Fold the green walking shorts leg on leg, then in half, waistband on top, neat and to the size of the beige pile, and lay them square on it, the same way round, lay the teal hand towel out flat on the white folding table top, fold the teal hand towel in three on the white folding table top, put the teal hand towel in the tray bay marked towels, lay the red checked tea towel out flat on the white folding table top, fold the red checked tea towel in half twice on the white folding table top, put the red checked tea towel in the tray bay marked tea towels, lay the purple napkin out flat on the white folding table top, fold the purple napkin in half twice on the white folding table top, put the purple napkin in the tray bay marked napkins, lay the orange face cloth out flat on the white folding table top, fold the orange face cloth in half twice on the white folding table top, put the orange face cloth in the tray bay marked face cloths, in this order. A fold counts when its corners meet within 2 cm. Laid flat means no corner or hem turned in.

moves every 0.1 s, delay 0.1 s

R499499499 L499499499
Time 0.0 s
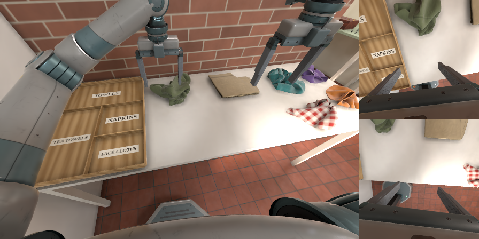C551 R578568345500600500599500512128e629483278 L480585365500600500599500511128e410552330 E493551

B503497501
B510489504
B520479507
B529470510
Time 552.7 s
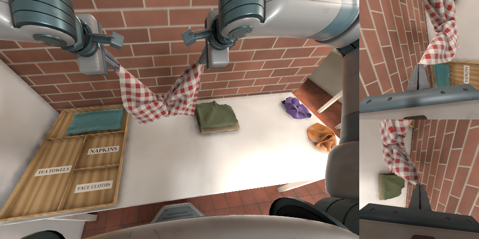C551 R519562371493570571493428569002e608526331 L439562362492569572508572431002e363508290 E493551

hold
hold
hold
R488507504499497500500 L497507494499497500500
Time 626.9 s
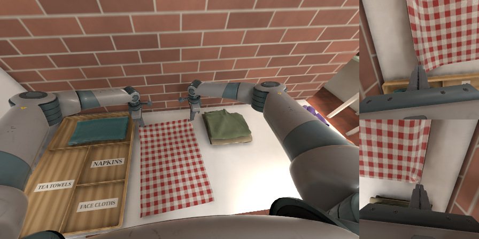C551 R520676391500600501484499599002e583580340 L435676377500600501516501401002e385573317 E493551

R507459465e530478497 L507458464500500500500e477473491
R506460462501499501500e530479495 L508460461501500500500e478475490
R507462460 L508463458501500500500
R507465457502500501500 L508466455502500500500
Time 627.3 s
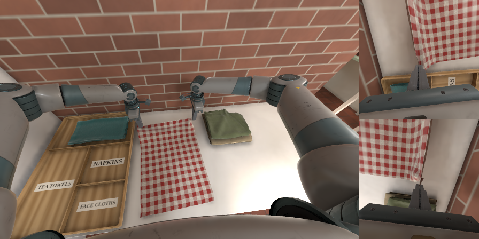C551 R521664382500600502483498599002e591574339 L437664368500600502516502401002e379566315 E493551

R508468455502500500500 L508469454502500501500
R507474459502500500500 L506475458502500501500
R505480466 L505481466
R503487478501500500500 L503489478501500500500
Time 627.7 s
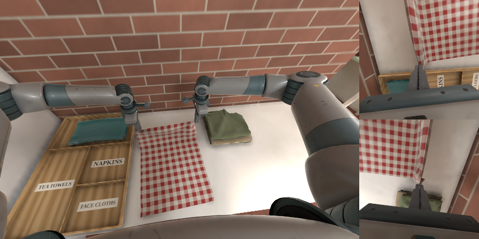C551 R524655369499600505483495598002e602569336 L440655354499600505516505401002e371560310 E493551

hold
hold
hold
hold
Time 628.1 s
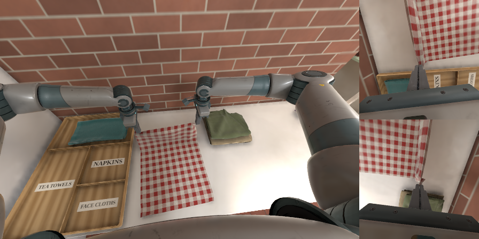C551 R524653366499600506483494598002e603568336 L440654351499600505516505401002e370559309 E493551

L500498498
hold
hold
hold
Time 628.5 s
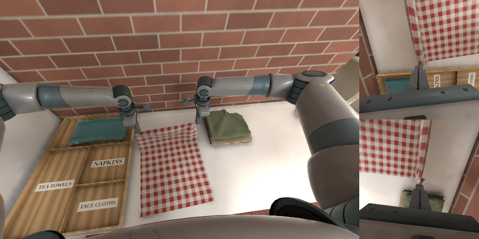C551 R524653366499600505483495598002e603568336 L440654351499600505516505401002e369559309 E493551

L500498499
hold
hold
hold
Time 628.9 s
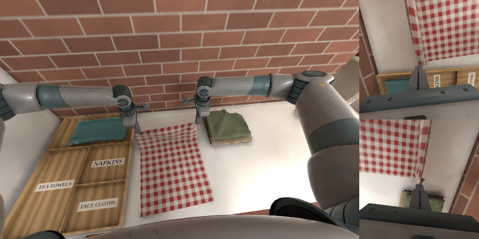C551 R524653366499600505483495598002e603568336 L440654351499600505516505401002e369559309 E493551

hold
B492500500
B477499500
B462498500
B452498501
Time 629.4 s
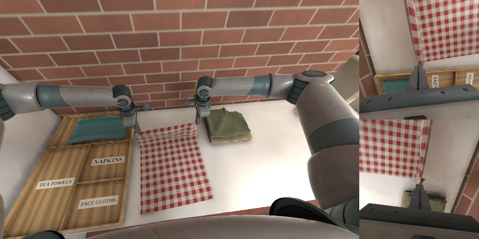C552 R524654364500600504483496599002e604568334 L440654349499600504516504401002e370559307 E493551

R502496494 B449498501
B454498500
B467499500
B484500500
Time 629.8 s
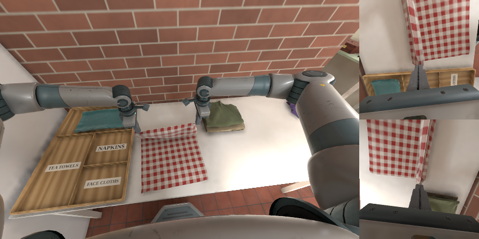C551 R524653367499600506483494598002e603569339 L440653352499600506516506402002e369559312 E493551

hold
hold
hold
hold
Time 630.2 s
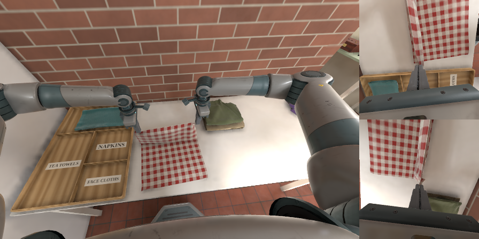C552 R524654366500600505483495598002e603568334 L440654351499600504516505401002e370559308 E493551

hold
hold
hold
L500501501
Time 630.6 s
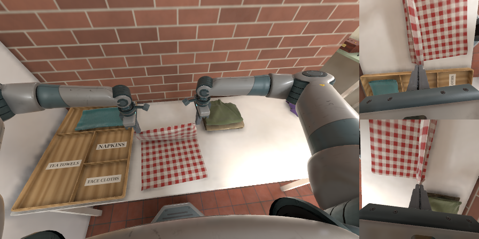C551 R524653366499600506483494598002e603568336 L440653351499600506516506401002e369559310 E493551

hold
hold
hold
hold
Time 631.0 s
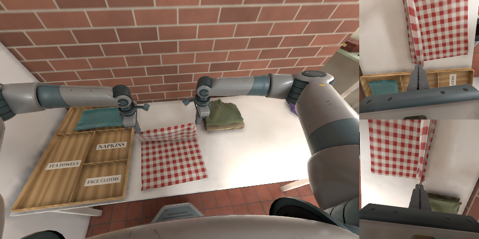C551 R524653366499600505483495598002e603568335 L440654350499600505516505401002e369559309 E493551

hold
hold
hold
hold
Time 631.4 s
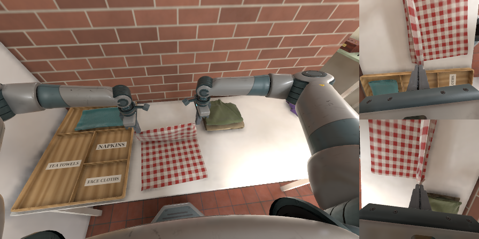C551 R524653366499600505483495598002e603568336 L440654351499600505516505401002e369559309 E493551

R502501489501500500500 L502500487501500500500
R504503477502500500500 L504501474502500501500
R507505463504500501500 L506505461504500501500
R509506453505500501500 L508508453505500501500
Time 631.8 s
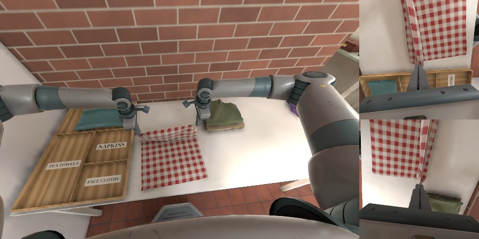C551 R525654362500600506483494598002e604569335 L441654346499600506516507402002e369559308 E493551

R510509448505500501500 L509511449505500501500
R511513447505500501500 L508513448505500501500
R509517449505500501500 L508516450505500501500e499519496
R507520451505500501500 L508520451504500501500e501523497
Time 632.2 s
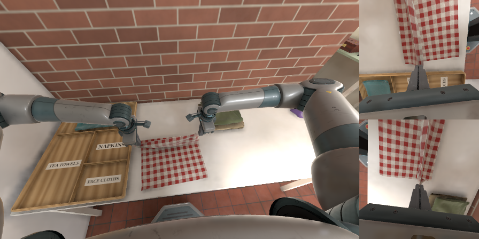C551 R528657347498599512483487598002e611572331 L443658332498599512516513402002e366564306 E493551

R506524453504500501500 L508525452504500501500e504529498
R507528454504500501500 L508530453504500501500e506535497
R508531456503500501500 L508532456504500501500e507539496
R509532459503500501500 L508533460504500500500e509540495
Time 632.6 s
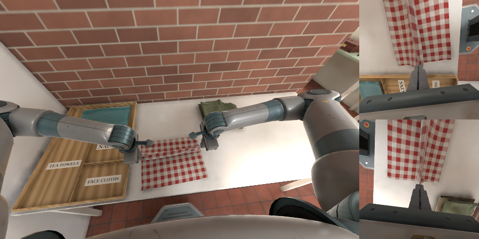C551 R530666333497598517484482597002e614580327 L446666317497599517516517403002e367572305 E493551

R508531462503500501500 L507532463504500500500e509539495
R506530465504500500500 L506531466504500500500
R505529469 L506529469
R503528472503500500500e498525489 L506527471503500501500
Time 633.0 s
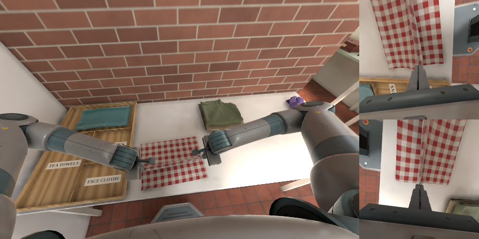C551 R532675321497598521484479596002e615589322 L448676306496598521516521404002e370584303 E493551

R502524479 L505523477
R502518484502499501500 L503518482502500501500
R501511490 L502511490
L500505494501500500500
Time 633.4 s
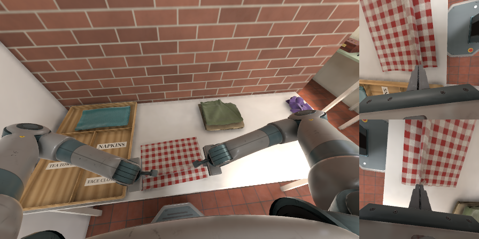C551 R533683315496597523484476596002e615597319 L449684299496597523516524404002e373595301 E493551

L500502497
hold
hold
hold
hold
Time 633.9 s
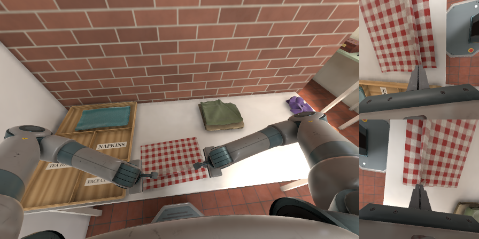C551 R533684314496597524483476596002e615598318 L449684299496597524516524404002e373596301 E493551

hold
L500499500
L500500500
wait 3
R500492503 L499491503
R500484508499500499500 L498482508499500500500
